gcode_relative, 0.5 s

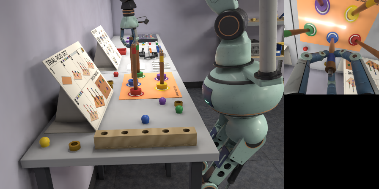R 408 -240 214, -3 -3 -100, 34 94 -4, 13, tips 0 -16 144, 13 7 143, -11 7 143. Base. Camera 347 1066 433, 1 -94 -35, -100 0 -4

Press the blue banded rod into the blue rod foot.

G91 G1 X1.3 Y-0.6 Z-10.2 A0.0 B0.0 C0.0 S0.0
